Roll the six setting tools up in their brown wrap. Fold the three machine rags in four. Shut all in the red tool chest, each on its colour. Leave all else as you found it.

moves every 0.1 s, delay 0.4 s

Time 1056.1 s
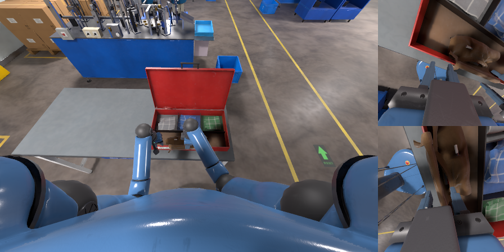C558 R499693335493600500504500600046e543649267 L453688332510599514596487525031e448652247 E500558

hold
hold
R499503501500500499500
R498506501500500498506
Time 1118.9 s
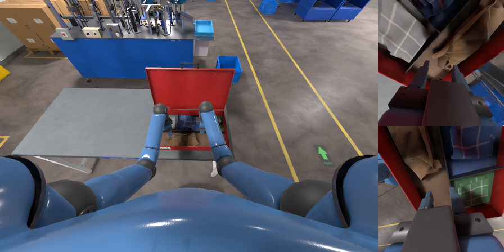C558 R525690361500600500508500600043e545642285 L465694357506600494558492419057e452644281 E500558

R508497501 L512500497496485499500
R507497500502500500497 L512501497496485500504
R507496500 L512501497496485500500
R507495500502500500500 L512500497496485500500
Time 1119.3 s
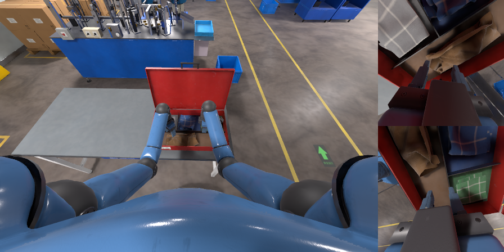C558 R528688362500600502507498600039e546643284 L470694357508599491576488436057e454643283 E500558

R508495501503500500500 L512501498496485500500
R509496501502500500497 L513502499496485500500
R509495501502500500500 L514502499496485500500
R510494501502500500496 L514503499496485500500
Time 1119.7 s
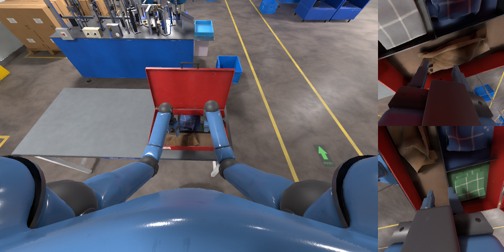C558 R532687362500600504507496600036e548644283 L475695356511598487588484456061e455643284 E500558

R512493501503500499500 L514504498494485500500
R513492501504500499500 L515506498492486500503
R513492501505500500500 L515509499493488500500
R512492502504500500496 L514510499494490501500
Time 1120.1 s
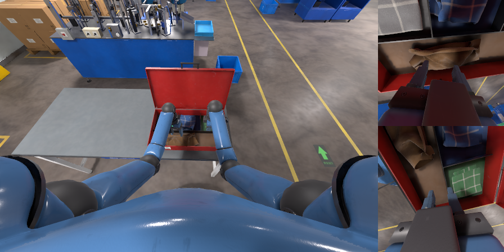C558 R535684363500600508507492599029e549644282 L481696355515598483596482479061e457642286 E500558

R510493501503500500500 L511508499495492501500
R508495501502500500500 L508506499496494500503
L504503500498497500495
L501500500500499500500
